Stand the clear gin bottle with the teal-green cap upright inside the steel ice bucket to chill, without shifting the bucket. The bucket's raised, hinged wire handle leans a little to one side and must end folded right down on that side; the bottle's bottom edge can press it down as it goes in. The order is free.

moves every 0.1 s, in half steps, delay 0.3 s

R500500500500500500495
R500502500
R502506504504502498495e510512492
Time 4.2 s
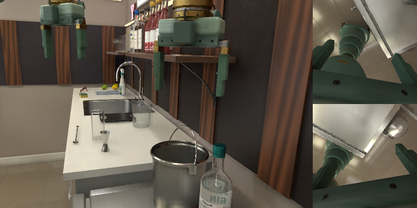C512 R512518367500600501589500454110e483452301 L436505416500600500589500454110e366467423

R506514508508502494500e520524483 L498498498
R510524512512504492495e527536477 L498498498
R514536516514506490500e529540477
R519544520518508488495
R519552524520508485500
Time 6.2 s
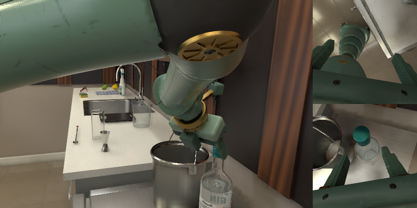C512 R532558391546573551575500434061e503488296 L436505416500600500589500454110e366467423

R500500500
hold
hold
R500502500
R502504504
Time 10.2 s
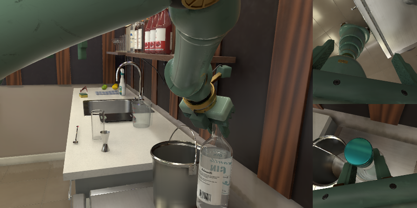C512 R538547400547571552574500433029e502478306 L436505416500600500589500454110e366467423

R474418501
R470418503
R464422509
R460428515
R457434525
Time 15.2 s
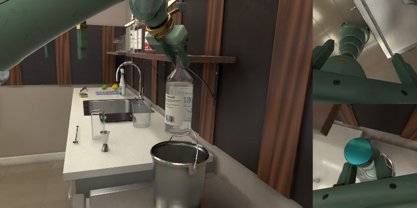C512 R517509437548570553574500433029e494467336 L436505416500600500589500454110e366467423

R508494500
R508494500
R508494500
R506492500
R506492500
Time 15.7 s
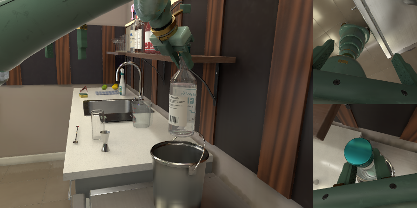C512 R521510438548570552574500433029e495468337 L436505416500600500589500454110e366467423

R506492500
R506492500
R504494498
R500494498
hold
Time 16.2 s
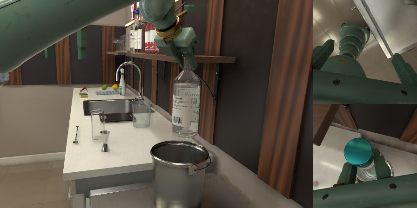C512 R524510439548570553574500433029e495469338 L436505416500600500589500454110e366467423

hold
R496492496
hold
hold
R496494496
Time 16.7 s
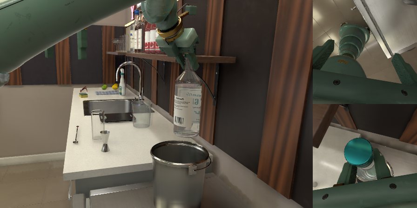C512 R524511439548570552574500433029e495469338 L436505416500600500589500454110e366467423

R494500496
R492508496
R490514496
R488522494
R488528492
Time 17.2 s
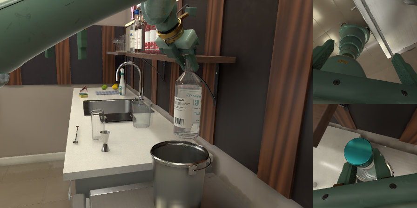C512 R524512439548570553574500433029e496470338 L436505416500600500589500454110e366467423

R488534492
R490538492e510518502
R490544494
R488546494
R488548492
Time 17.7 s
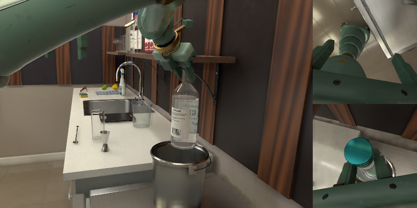C512 R522521439548570553574500433029e497471338 L436505416500600500589500454110e366467423

R490550490
R492552492
R492550494
R492552496
R492550498e506528514
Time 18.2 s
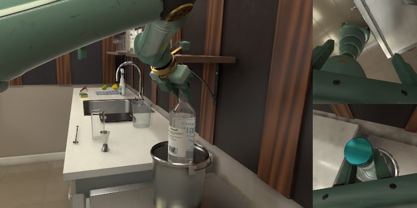C512 R520536438548570553574500433029e499477339 L436505416500600500589500454110e366467424

R494550498
R496548496
R496544496
R494540496
R494534496
